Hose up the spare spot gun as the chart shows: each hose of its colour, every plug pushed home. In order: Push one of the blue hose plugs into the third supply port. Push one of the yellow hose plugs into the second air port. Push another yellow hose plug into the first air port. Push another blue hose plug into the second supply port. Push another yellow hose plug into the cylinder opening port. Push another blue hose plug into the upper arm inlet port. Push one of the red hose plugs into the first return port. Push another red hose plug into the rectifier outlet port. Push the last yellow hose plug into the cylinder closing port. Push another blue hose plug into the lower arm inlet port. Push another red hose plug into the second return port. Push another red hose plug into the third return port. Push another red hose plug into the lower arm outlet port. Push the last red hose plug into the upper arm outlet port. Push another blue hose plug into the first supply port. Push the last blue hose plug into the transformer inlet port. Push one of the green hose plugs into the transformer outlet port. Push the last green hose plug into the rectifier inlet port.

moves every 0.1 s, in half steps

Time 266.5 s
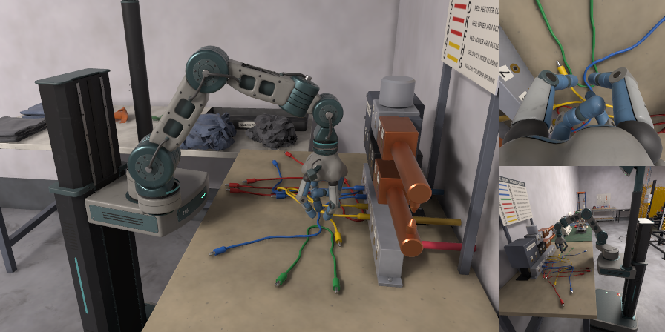C522 R544629494501600498460502592026t500478658i528500657m500522657r523500598e476539497

R514508498495398494500
R519510498496398491500
R521514497498402490500
R521516497500414491500
R516512497502442495500
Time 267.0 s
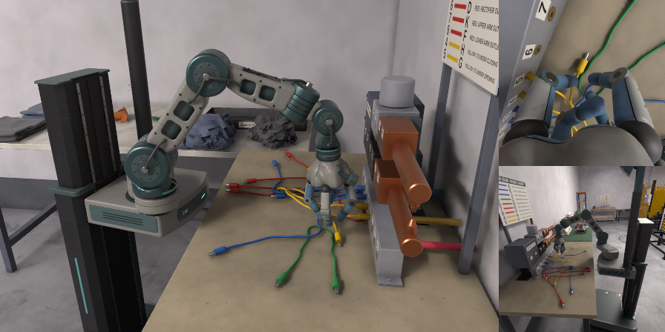C522 R550633493509600501405509530026t500478658i528500657m500522657r523500598e477541496

R510508498501470497500
R505506497501486497500
R504506500501488497500e497514493
R505506497501488497500
R511502495501488497500e497536488
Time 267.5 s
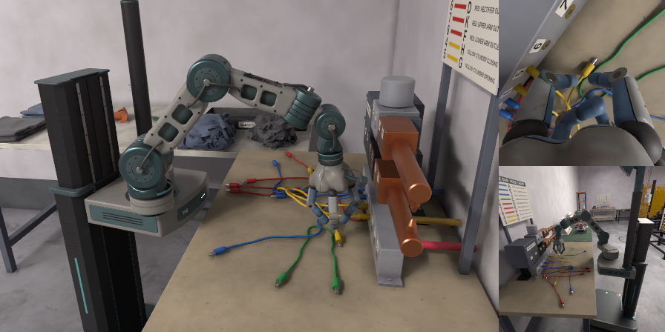C522 R552634493511599503402510515026t500478658i528500657m500522657r523500598e477543494

R517502494502488499500e488574484
R504506500502486499500
R497510504501484497500
R504512505503484496500
R501510497501488497500e493598494
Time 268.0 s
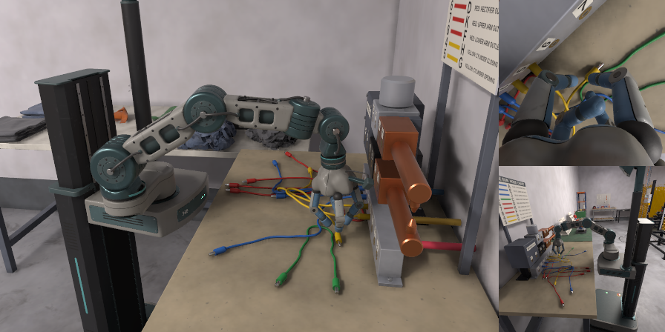C522 R553636493512599505401511503026t500478658i528500657m500522657r523500598e475561492

Re494572496
R498504501
hold
hold
hold
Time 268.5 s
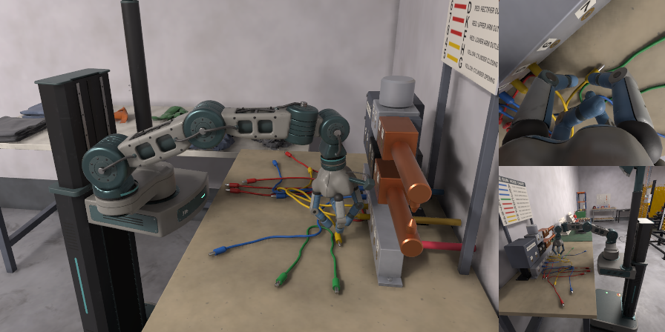C522 R553637493512599506401512501026t500478658i528500657m500522657r523500598e474570492

Rt500505500i507500500m500496500
Ri511500500
Rt500504500i511500500
Ri512500500
Ri513500500
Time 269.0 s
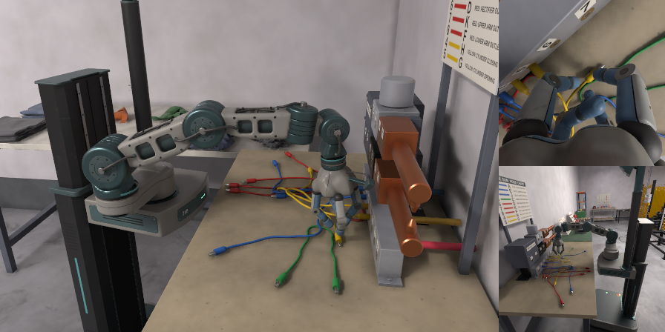C522 R553637493512599506401512501017t500482658i541500657m500518657r523500598e474570492

hold
hold
hold
hold
R501506497
R501514497500502500500
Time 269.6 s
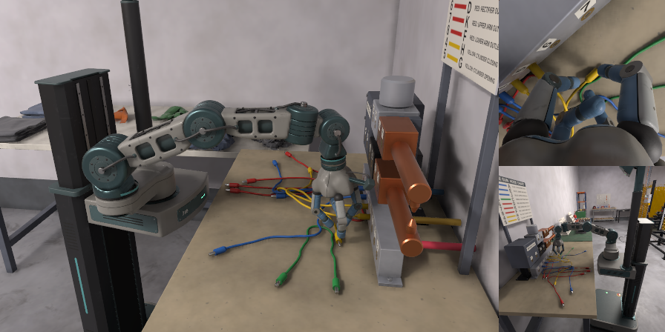C522 R553637492512599506401512501017t500482658i549500657m500518657r523500598e474570492

R501520497
R499522498500502500500
R499518498
R500512500
hold
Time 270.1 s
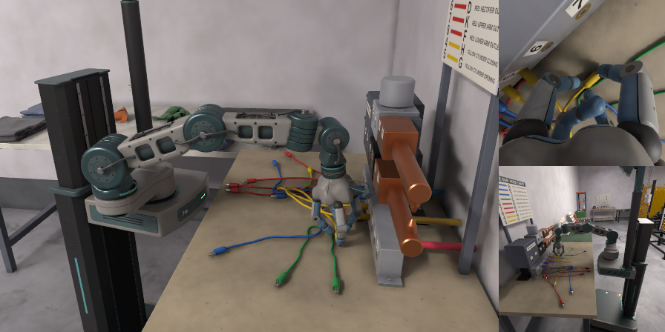C522 R554642492512599506401512502017t500482658i550500657m500518657r523500598e474572492

hold
Ri499500500
hold
hold
Rt500502500m500498500
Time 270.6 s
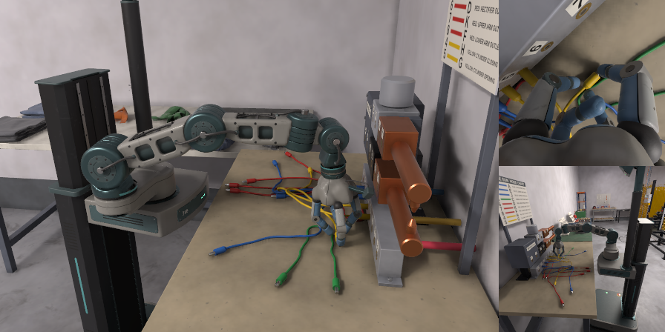C522 R554642492512599506401512502016t500483658i550500657m500517657r523500598e474572492

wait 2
Rt500502500m500498500
Rt500502500
Rm500498500
Rt500502500m500498500
Rt500502500m500498499
Rt500502500m500497499
Rt500502500m500497499
Rt500502500
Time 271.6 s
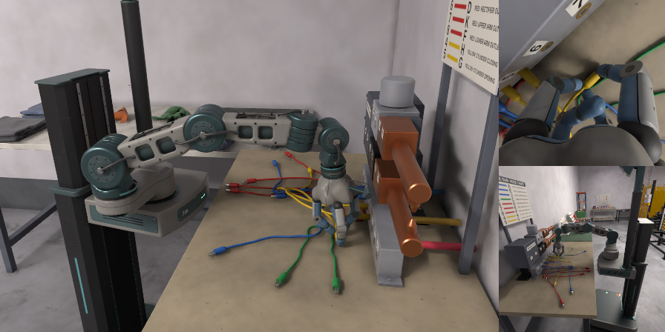C522 R554642492512599506401512502006t500488658i550500657m500513657r523500598e474572492

Rt500503500m500498499
Rm500497499
hold
hold
Rt500501499e502516495
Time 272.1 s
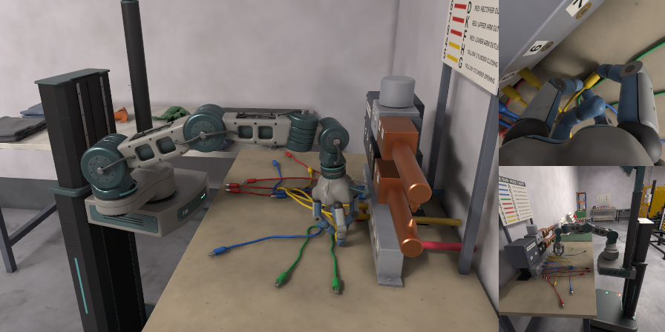C522 R554642492512599506401512502005t500489658i550500657m500513657r523500598e474572492

Re503536492
Re504552489
Rm500496498e507564486
Re508570485
Re508574485
Re509574482
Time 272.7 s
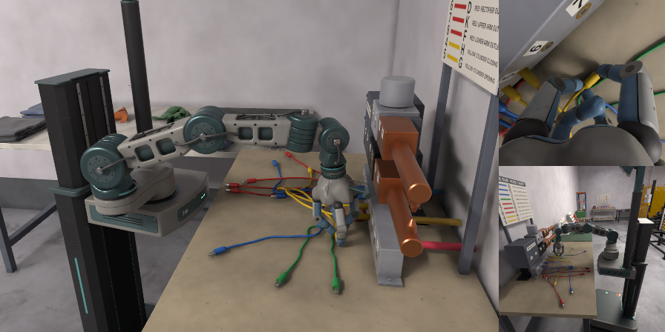C522 R554642492512599506401512502005t500489658i549500657m500512657r523500598e474573492

Re509576482
Re509578482
Re509578482
Re509578482
Re511580482
Re511580482
R498500501498502501500
R495500503490508502500
R490500507477514506500
R483504515460524514500t500502499e624616478
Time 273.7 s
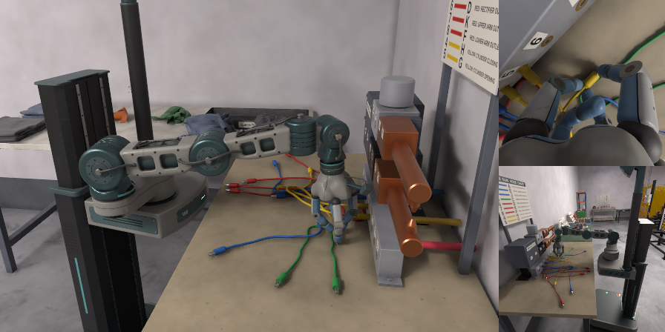C522 R552642495509600499401509507005t500489658i549500657m500512657r523500598e476588493

R479506503440534519500e627540512
R479504503427544523500t500503499
R488508503429542522500t500504498
R498500510458528519500
R490498507483518515500t500504498
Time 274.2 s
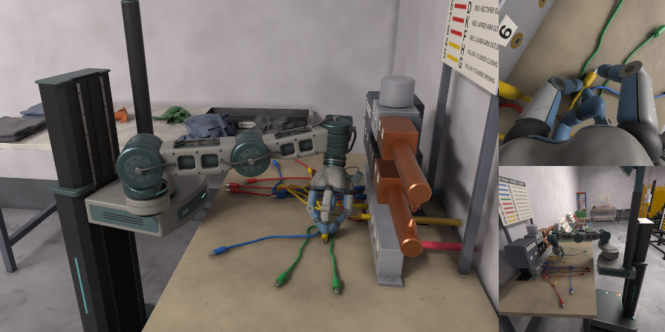C522 R547642495485589457406500534004t500489658i549500657m500512657r523500598e498592501

R494498505494510507500e548430513
hold
Rt500505498
hold
hold
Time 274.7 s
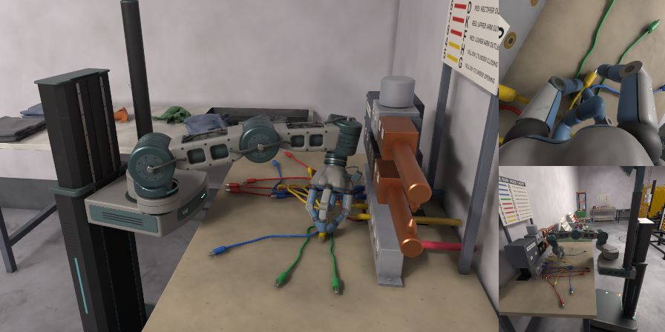C522 R547642496482588457407499536004t500490658i549500657m500512657r523500598e504584502

hold
hold
R500496500t500505497m500486493
R500494500t500506496
R500494500m500485492
Rt500508495m500484491
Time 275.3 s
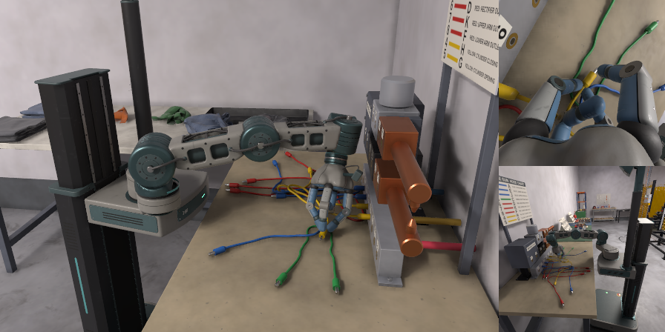C522 R547641496482588457407499536004t500489658i549500657m500511657r523500598e504583502

Rt500510495m500484490
Rt500511494
Rt500513494m500484490
Rt500515494
Rt500516493i488500500
